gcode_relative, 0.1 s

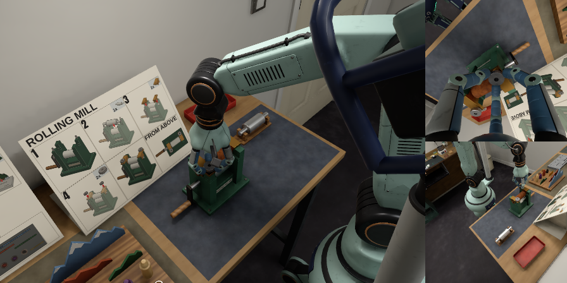R 359 101 182, 0 0 -100, 97 26 0, 26, tips 0 -21 147, 18 11 147, -19 11 147. Base. Camera 47 519 820, 40 -56 -73, -81 -59 0

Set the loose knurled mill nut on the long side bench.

G91 G1 X-0.2 Y-0.1 Z-0.8 A0.2 B0.1 C12.7 S9.8
M100 (thumb) 0.0 4.3 -1.6
M100 (index) -6.2 -4.0 -3.7
M100 (middle) 7.1 -4.2 -2.7
